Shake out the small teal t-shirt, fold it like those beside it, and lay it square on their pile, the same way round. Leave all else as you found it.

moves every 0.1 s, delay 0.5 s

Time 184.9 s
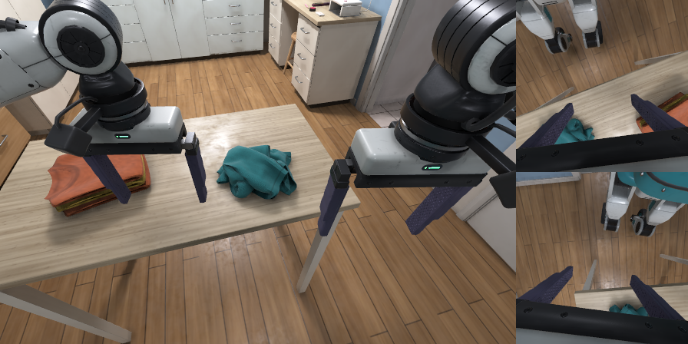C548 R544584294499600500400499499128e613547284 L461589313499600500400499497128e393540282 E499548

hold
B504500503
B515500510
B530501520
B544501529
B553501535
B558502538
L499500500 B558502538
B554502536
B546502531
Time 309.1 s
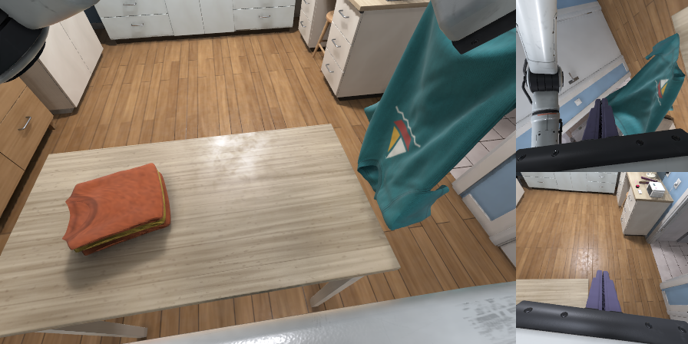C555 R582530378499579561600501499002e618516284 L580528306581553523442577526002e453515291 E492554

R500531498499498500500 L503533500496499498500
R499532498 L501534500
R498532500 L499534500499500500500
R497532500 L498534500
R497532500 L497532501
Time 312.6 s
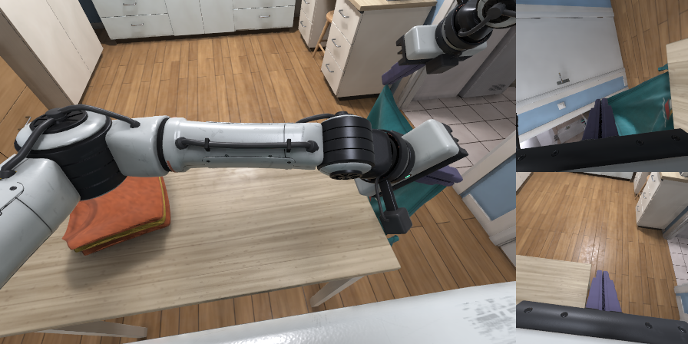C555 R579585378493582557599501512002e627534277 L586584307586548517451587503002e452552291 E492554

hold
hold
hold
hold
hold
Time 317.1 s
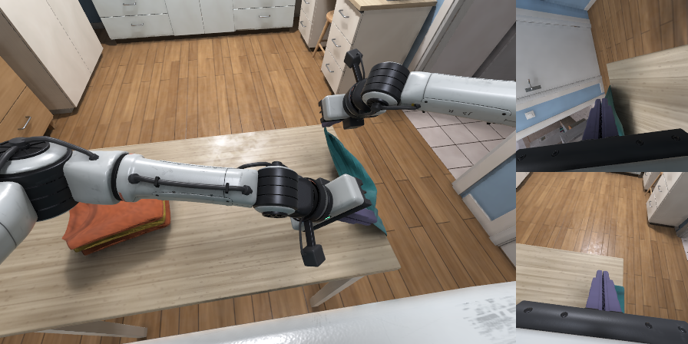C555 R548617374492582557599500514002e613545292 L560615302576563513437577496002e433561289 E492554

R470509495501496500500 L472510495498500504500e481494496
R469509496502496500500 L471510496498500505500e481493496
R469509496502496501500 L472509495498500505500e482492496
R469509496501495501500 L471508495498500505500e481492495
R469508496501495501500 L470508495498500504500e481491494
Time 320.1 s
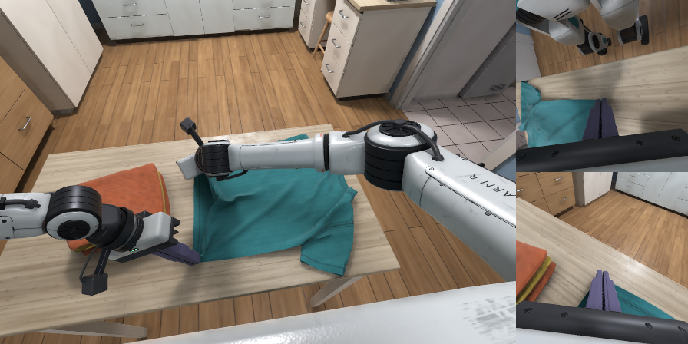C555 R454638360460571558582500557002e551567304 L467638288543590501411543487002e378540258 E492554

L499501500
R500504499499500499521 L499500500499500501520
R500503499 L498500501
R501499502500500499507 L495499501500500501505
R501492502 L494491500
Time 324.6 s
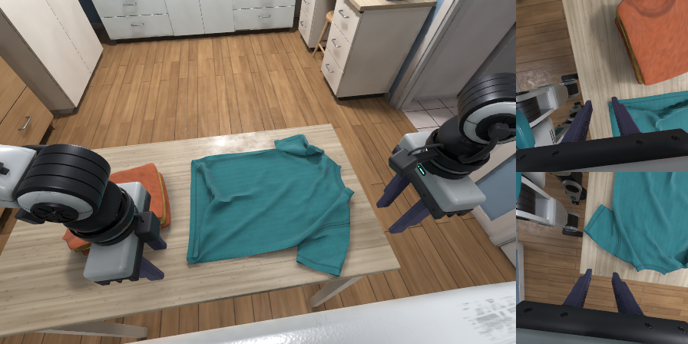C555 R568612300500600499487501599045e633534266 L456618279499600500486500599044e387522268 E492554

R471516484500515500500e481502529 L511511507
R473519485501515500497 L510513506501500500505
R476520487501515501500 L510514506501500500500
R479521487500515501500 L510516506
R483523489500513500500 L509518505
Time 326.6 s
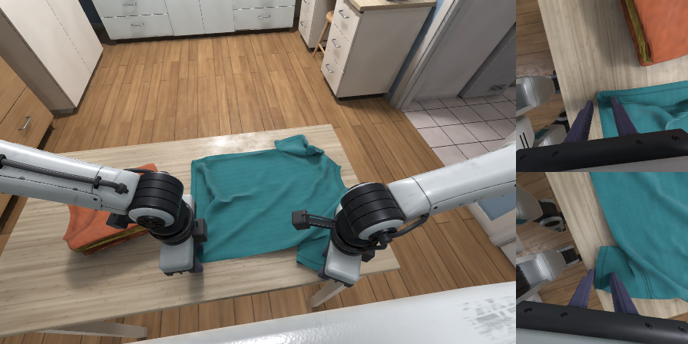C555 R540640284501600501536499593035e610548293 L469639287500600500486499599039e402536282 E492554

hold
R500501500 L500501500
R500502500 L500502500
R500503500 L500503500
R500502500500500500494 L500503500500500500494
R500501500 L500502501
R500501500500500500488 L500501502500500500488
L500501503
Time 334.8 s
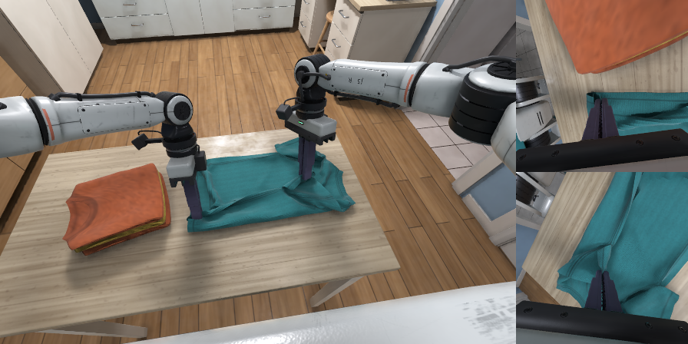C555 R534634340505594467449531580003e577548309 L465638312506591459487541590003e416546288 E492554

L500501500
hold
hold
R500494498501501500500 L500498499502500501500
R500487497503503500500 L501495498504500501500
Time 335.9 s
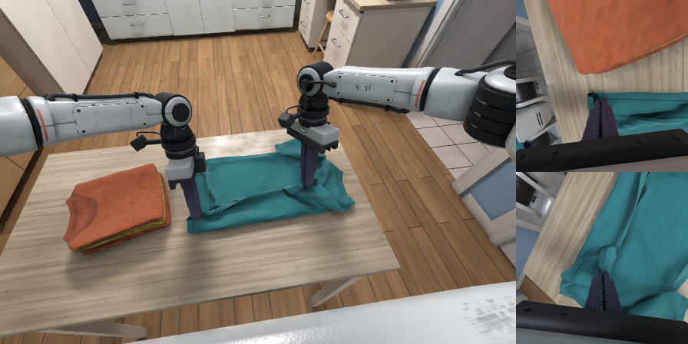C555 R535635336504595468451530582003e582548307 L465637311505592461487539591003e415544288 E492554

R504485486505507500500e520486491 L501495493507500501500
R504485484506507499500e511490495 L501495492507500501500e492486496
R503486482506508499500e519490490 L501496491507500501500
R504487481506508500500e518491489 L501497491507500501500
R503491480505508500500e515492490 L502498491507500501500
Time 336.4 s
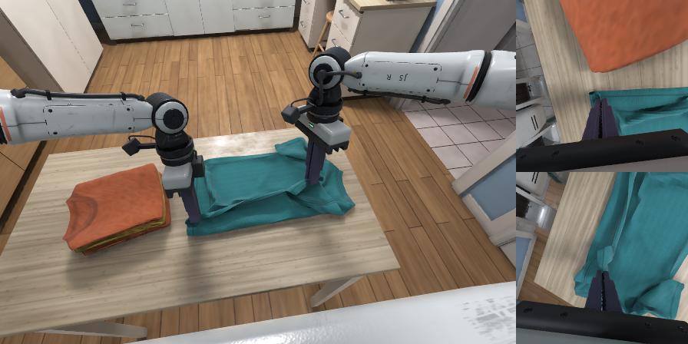C555 R536624330502597478462521590003e594541304 L465634308503596472486528595003e408539285 E492554

R502495479505507500500 L502499491507500501500
R503500475505506499500 L502502489506500501500
R504502473504505500500 L502503488505500501500
R503505474503505500500 L501505489505500501500
R503506479503505500500 L501505492504500500500
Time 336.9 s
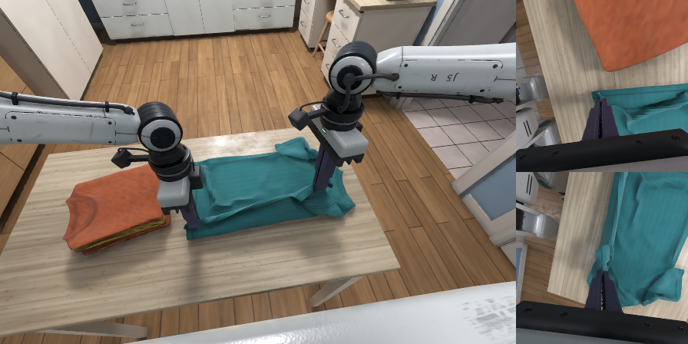C555 R538617322500599488474512596003e605534299 L466632304502599485485515598003e404532283 E492554

R501505492500501500500 L501504497500500500500
R499504506497497500500 L500502501496500500500
R498504518495494500500 L499500505494500499500
R498504525494492500500 L498499507494500499500e501500501
R497504526494492501500 L498499507493500499500e505501503
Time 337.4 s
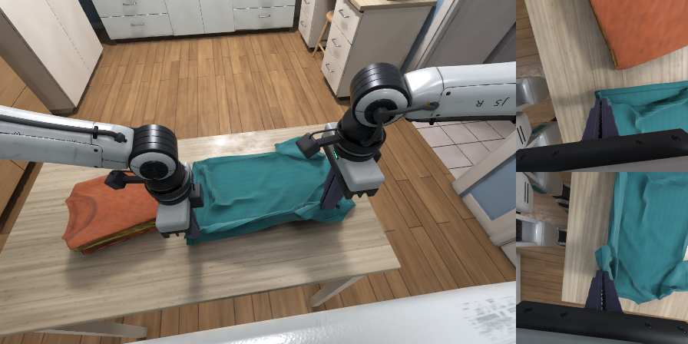C555 R539616308500600498487502599003e611533294 L467632298499600498485502599003e402530282 E492554

R497505525495492501500 L499500507493500499500
R497508523495492501500 L499501507493500499500
R496510521494492500500 L499501507492500499500
R496511519494492500500 L500502506492500499500
R496511519495492501500 L500502505493500499500
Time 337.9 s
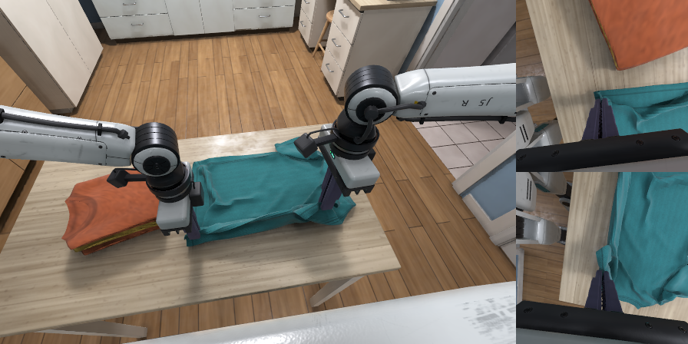C555 R539618312500600492481508598003e609535296 L467633299501600491485509599003e403532282 E492554

R497512517495493501500 L500503505493500499500
R498514515495493500500 L501503506493500499500
R497516515496493500500 L500504505494500499500
R497517514496494500500 L499504504494500499500
R498518512496494500500 L498505503495500499500
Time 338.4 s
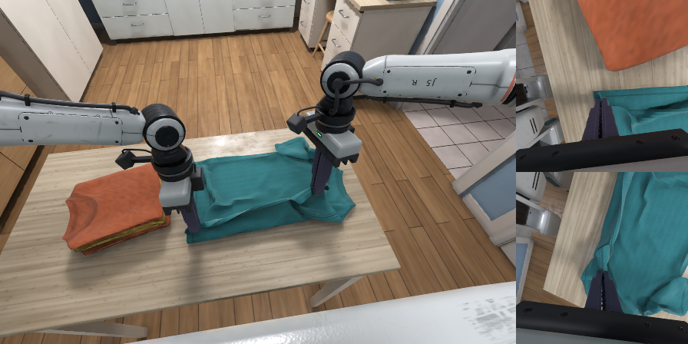C555 R537622323501598481467518593003e599538302 L466633302502598478485522596003e406535284 E492554

R499517510497495501500 L499505503496500499500
R499513507498496500500 L500505502496500500500
R499509504499497500500 L500504501497500500500
hold
R500502500
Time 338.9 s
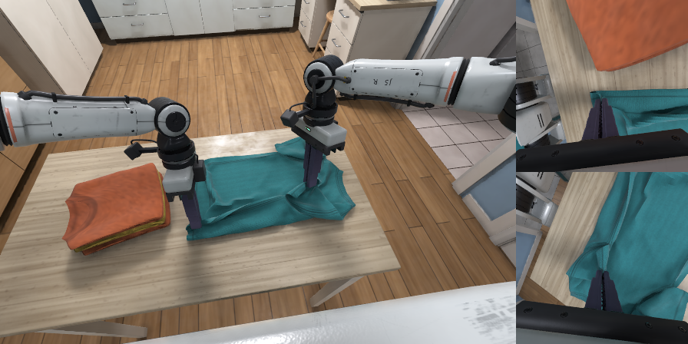C555 R535631333503596471454527585003e588544306 L466635305504593464486536592003e410540286 E492554

R500500500
hold
hold
R500500500499499500500
R499500501499500500514 L500499502500500500514
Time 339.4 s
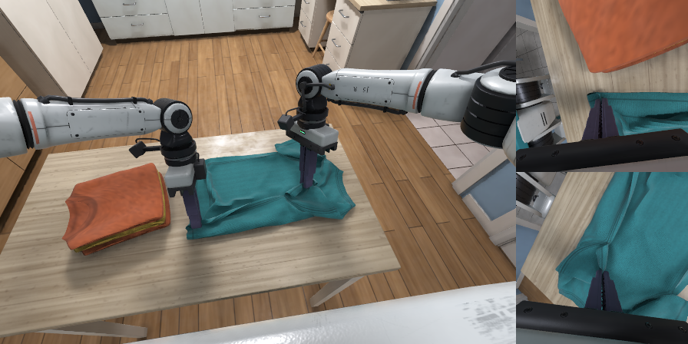C555 R535637336505594467449531580003e581549308 L466637306505591459487541590003e413544287 E492554

R498499503500500500511 L500499504500500500511
R497498504500500500521 L501498506499500500521
R496498505 L500499506
R495497506500500500523 L499498507500500500509
R494495508 L498495510e506494503
R493490511502501500500 L498489515503500500500e504489503
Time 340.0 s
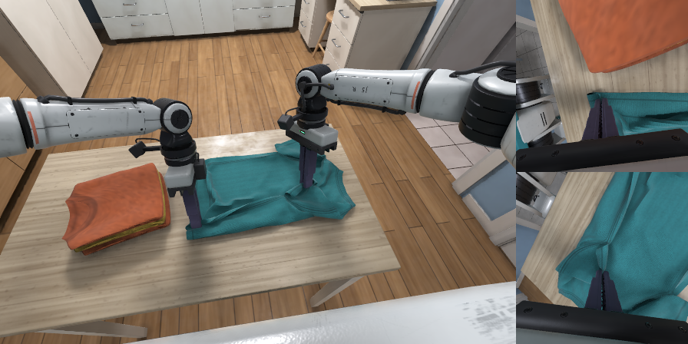C555 R535637336505594467449531580003e580549308 L466637306505591459487541590003e413544287 E492554

R491485514506503500500 L497484519507500501500e497485500
R490479516509505500506 L496478522511500502506
R491474516511506500500 L495474524513500502500
R495473519512507501504 L495474527514500502504
R502476524511507501500 L495475531514500502500
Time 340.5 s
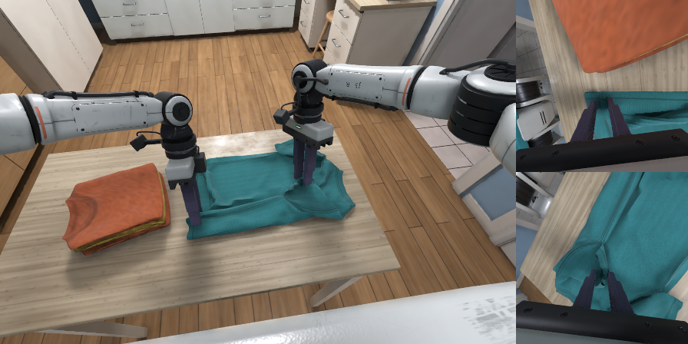C555 R532636339505594467449531580026e576549309 L465636311505591459487542590026e416543288 E492554

R506481526510506501504 L496480532513500502504
R505487522510506500500 L497487529512500501500
R503491517509505500500 L498493524510500501500e502490500
R502495511506504500500e505492499 L499496517508500501500e502491500
R501497507504502500500 L500498510505500501500e500495499
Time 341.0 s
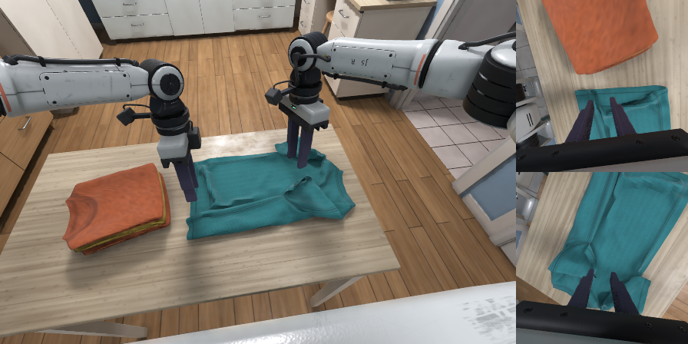C555 R528624348502598483457517589036e579541309 L463624323502597478486522596036e412533287 E492554

Le500499500
R500500500500500500500
L500500500
hold
hold
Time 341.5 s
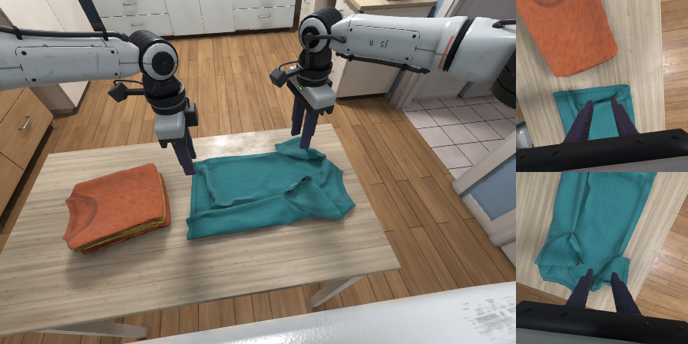C555 R530617358500600498466502594040e583535308 L461617337500600497486503599040e412527287 E492554

R499499508500499500497 L500499506500500500503
R499499517501497500493 L500498514500500500497
R498499524502496501500 L499497519
R498498528502495501489 L498497522501500500492
R499498528502495500500 L497497523
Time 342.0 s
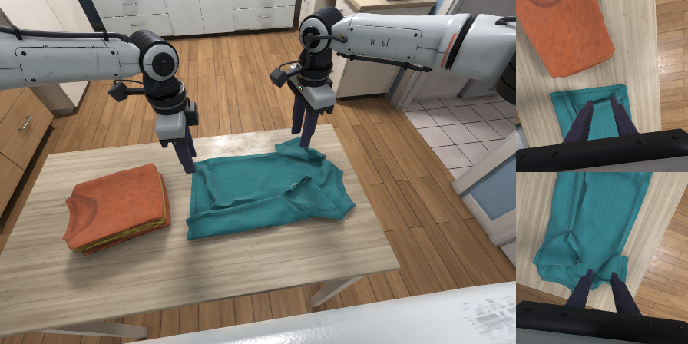C555 R530617359500600500467500594040e583535308 L461617338499600500485500599040e412527287 E492554

R498498526502495500500 L497498521
R499498520502496500500 L498499516
R500499513 L499498512
R500499507501499500500
R500500502501499500503 L500500502
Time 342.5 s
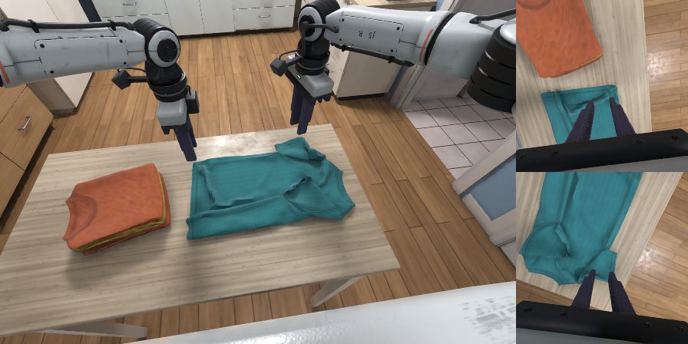C555 R529616371499600502461498592029e576536310 L461616347499600500485500599034e417529289 E492554

R500500500
hold
hold
R500500500500500500496
hold
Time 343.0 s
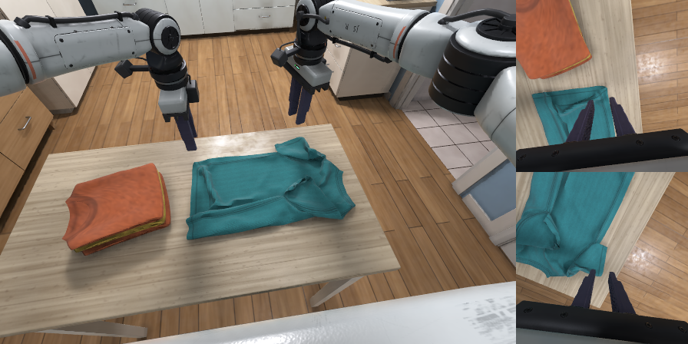C555 R529615378499600504456496590029e565538311 L460615353500600500485499599034e422531291 E492554

hold
R500502500500500500506 L500502500
R500508500e499508500 L500508500e500507499
R499517500e499516500 L500516500e500515500
R499523500e499521500 L501523500e501520500
R500522501e499521500 L500523500e501520500
R501522500e500522500 L500522500e501522500
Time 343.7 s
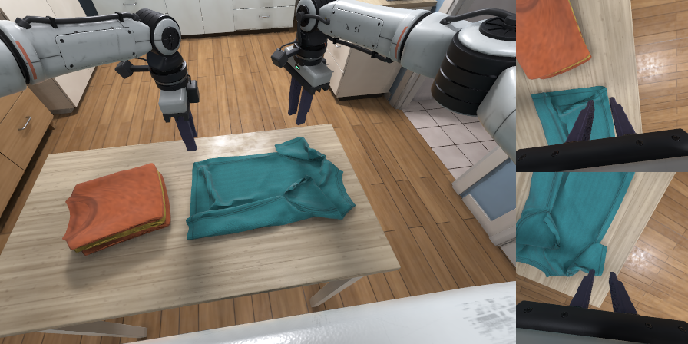C555 R529615378499600504456496589032e566538311 L460615354499600501485499599034e423531291 E492554

R500520500e500520500 L500520500e500521500
R500517500e500517500 L500517500e500517500
R500515501e499515500 L500515500e500515500
R500515500e500515500 L500515500e500515500
R500512500e501514500 L500512500e499514499
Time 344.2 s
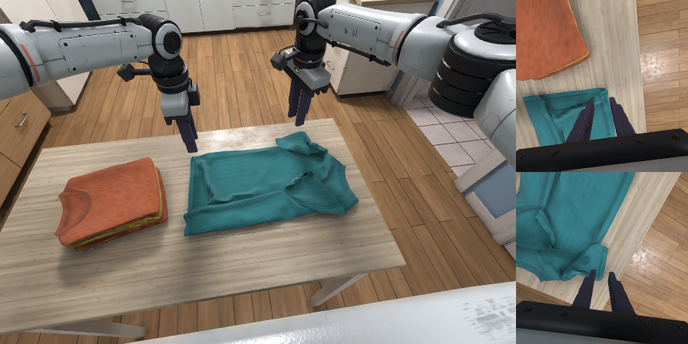C555 R529617378499600504456496589028e566540311 L460617354499600501485499599034e423533291 E492554

R500506500e501509500 L500506500e499509499
hold
hold
hold
hold
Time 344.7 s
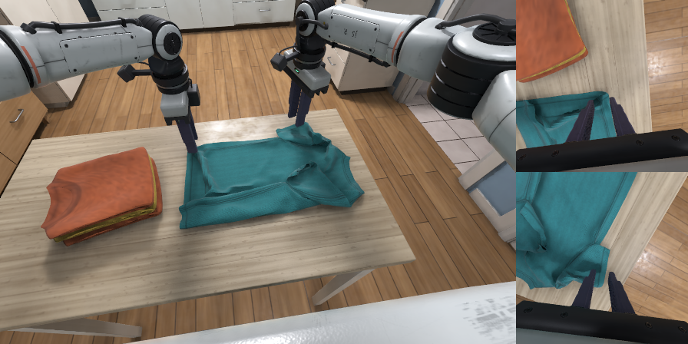C555 R529617378499600504456496589028e566539311 L460617354499600501485499599034e423532291 E492554

R500503500 L500503501
R500506500 L500504501
R500507500500500499500 L501506501
R500506501 L501507501
R500505501 L500506501500501499500
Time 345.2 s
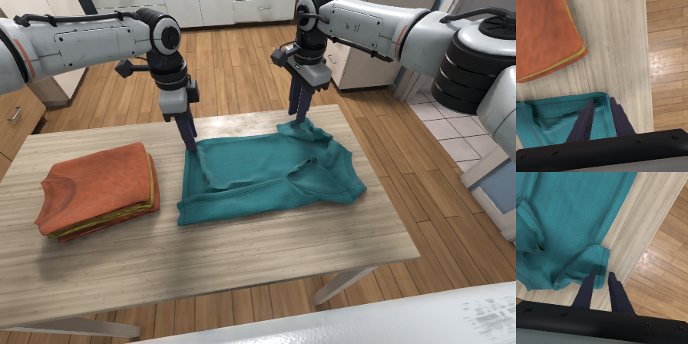C555 R529615378499600504456496590028e566538311 L460615354499600501485499599034e423531291 E492554

R500506501 L499504501
L499502501500500500500
hold
hold
hold
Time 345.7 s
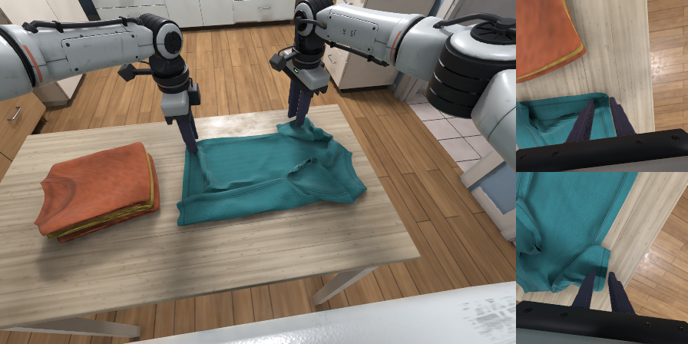C555 R529617378500600504456496589028e565539311 L460617354499600501485499599034e423532291 E492554

R501501500 L500501500
R501502500 L500502500
R500503500 L500503500
R500503500 L500503500
R500503499500501500495 L500502499500500500493
R500503499 L501501498
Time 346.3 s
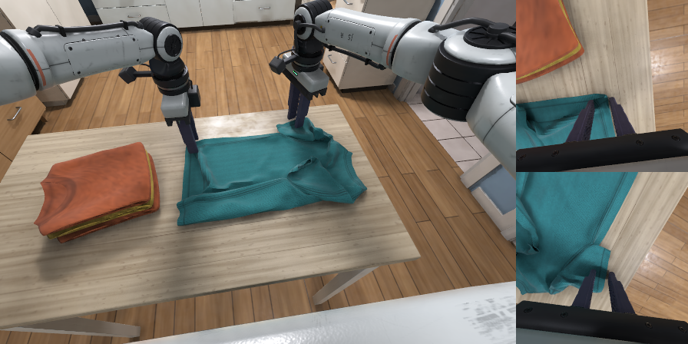C555 R529619379500600504456496589028e564540311 L460619354500600501486499599034e424533291 E492554

R500504499500500500490 L501501497500500500487
L500501497
R500503499500500500494 L500501498499500500490
L500501498
R500503500500500500497 L501502498500500500492
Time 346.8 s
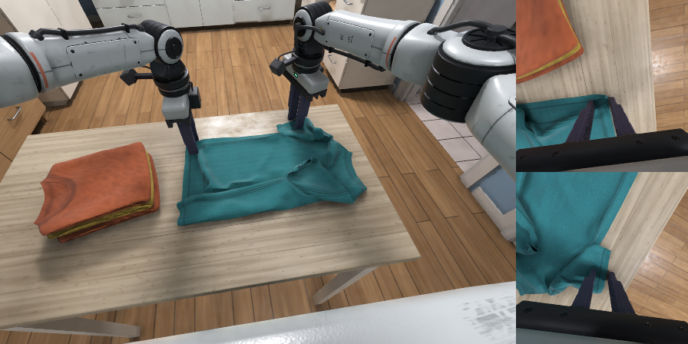C555 R529620379500600504456496590028e564540311 L460620354500600501486499599034e424534291 E492554

R500504499 L500503497
R501504499500500500495 L500503497500500500495
L501503496
R501503499 L500503497
hold
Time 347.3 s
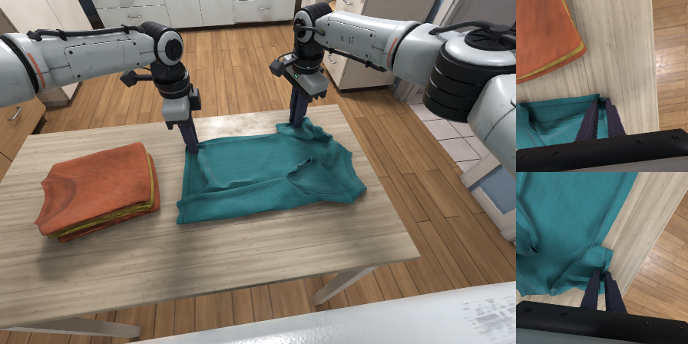C555 R529620378500600505456496590012e565540311 L460620353500600500486500599016e423534291 E492554

R500504500
hold
L500504500
hold
hold
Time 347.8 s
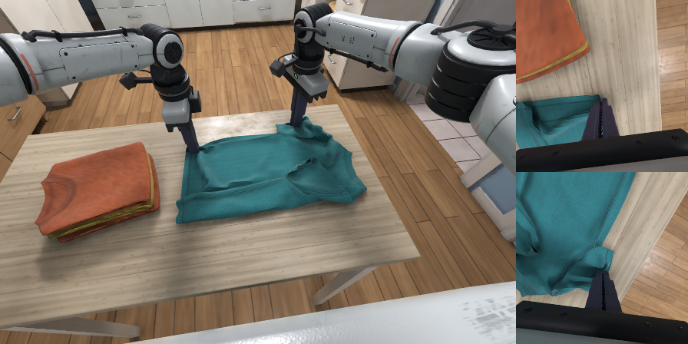C555 R529620378500600505456496590003e565540311 L461620352500600501486499599003e421533291 E492554

R500500500 L500502499
R500496501500499500500 L500501499
R499492503503495500500 L499500500
R498490504507491501500 L499499500
R497490504508491501500 L499499500
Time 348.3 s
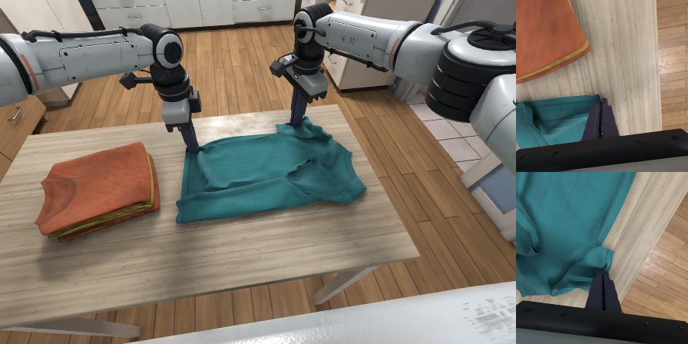C555 R529620378500600505456496590003e565540311 L460620352500600500486500599003e421533291 E492554

R498490502507492500500
R498487500504495500500 L500498500
R500483498502500501500 L500495500501500500500
R500483494500503502500 L500494499
R500484492500504502500 L501494498502500500500
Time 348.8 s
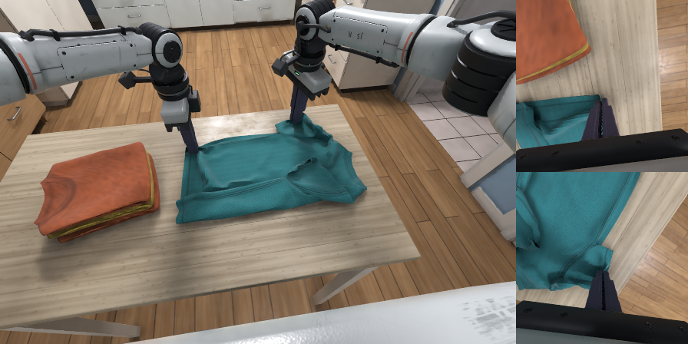C555 R529617379499599511449490585002e570538311 L460620351500600500486500599003e421533291 E492554

R501485490501505502500 L501494497503500501500
R502485488501506502500 L501494496503500501500
R503486485501508502500 L501494496504500500500
R503487484501509502500 L500494496504500500500
R503489482501510503500 L500495495504500501500
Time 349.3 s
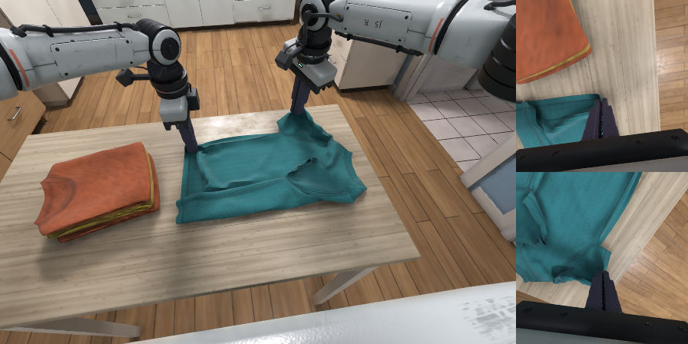C555 R528609378497599517446484583002e577533310 L460618351500600501486499599003e420532290 E492554

R503491481502511504500 L500496494505500501500
R504493479502512504500 L501497493506500501500
R504495476502512503500 L501497492506500501500
R504497475502512504500 L501497493506500501500
R504499475502513504500 L501498492506500501500e493490495
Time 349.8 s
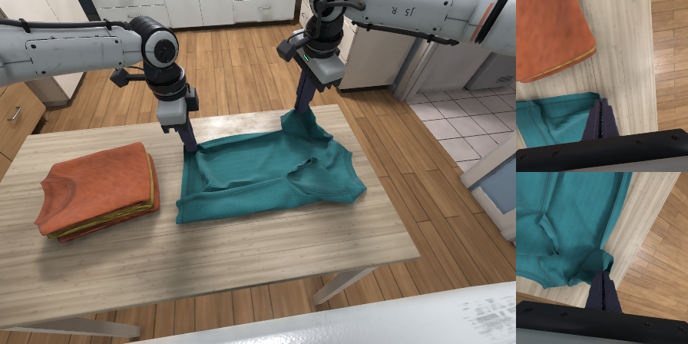C555 R529601370496598520459480589002e586528307 L461614349499600509486491599003e415528288 E492554

R505500475502513504500 L501499493506500501500e494490495
R505501475502513504500 L501500493506500501500
R504503476501513504500 L500501493506500501500
R503505476501512504500e511498492 L500501494506500500500
R502508477502511503500 L501503494505500500500
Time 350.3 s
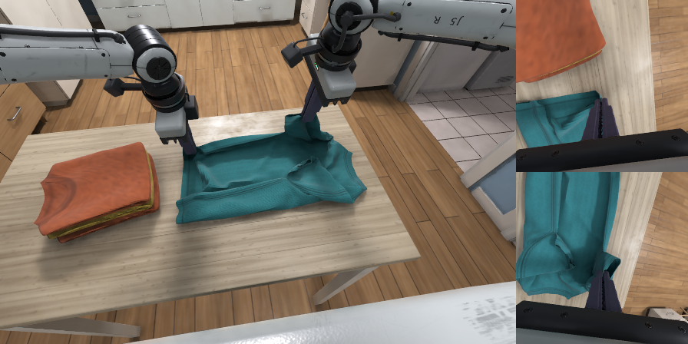C555 R532598357494596526483473595002e598526302 L461613345497598520486480597003e409524285 E492554

R502510478502511503500 L502503494505500501500
R502512480501511503500 L501503495505500501500
R502513481501510503500 L500503495505500501500
R501514483501508502500 L500504495504500501500
R502515486501507502500 L500504495503500500500
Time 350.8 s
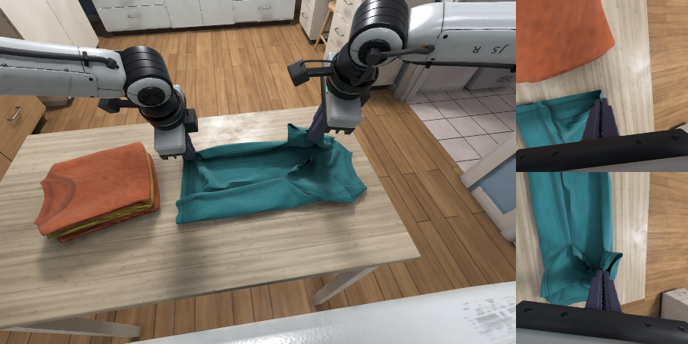C555 R533599345493595531505469595002e607525296 L461613341495595530487470594003e406520283 E492554

R502516489501506502500 L500505496503500500500
R502517491501505502500 L500506497
R502518494500503501500 L501506498502500501500
R501517496 L501505499
R500510498500501500500
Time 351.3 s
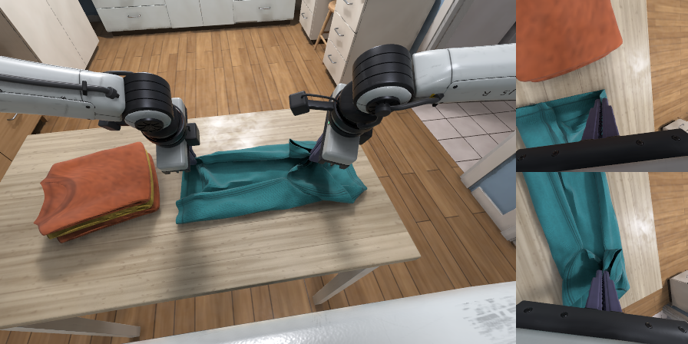C555 R535606334495593536526467591002e610528294 L462615338494592539487461591003e405520282 E492554

L500501500
R500500500
hold
hold
R499497500
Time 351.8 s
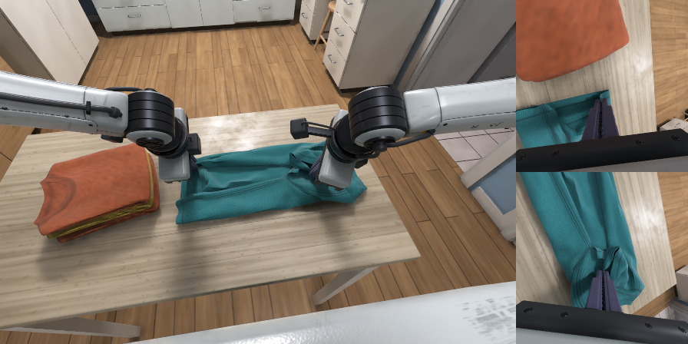C555 R535615330495593537532467589002e611533294 L462618337493590542487457590003e405521282 E492554

R499494499501500501500
R498493497501501501500
R498494496501502501500
R498496494502502501500
R499497493502502501500
R499500492502502501500
R498502492502502501500
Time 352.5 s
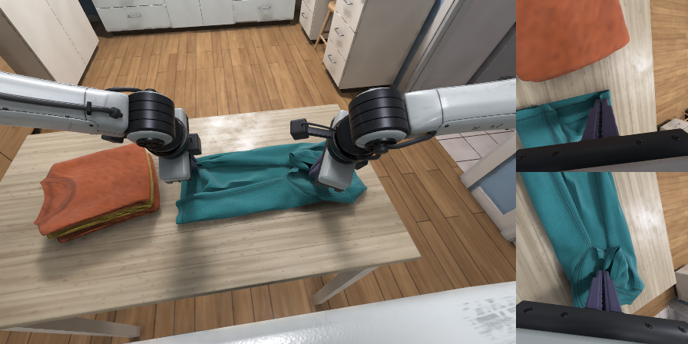C555 R535614330495592538533466588002e611533294 L462618337493591542487458590003e405521282 E492554

R498503493501502501500
R499504495501502501500
R499506496e500501501
R499506497e498500501 Le501497500
R500503498
